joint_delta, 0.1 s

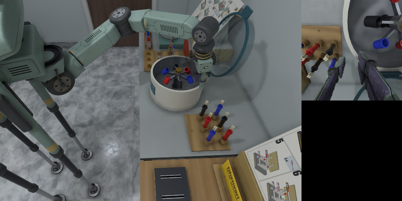R joints -24 109 82 82 81 94 138, 795 -194 195, 18 -2 -98, 31 95 4, 28. Torso joints 608. Base. Camera 373 -624 732, 25 59 -77, 92 -38 1

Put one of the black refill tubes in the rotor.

R567506531477543465387500
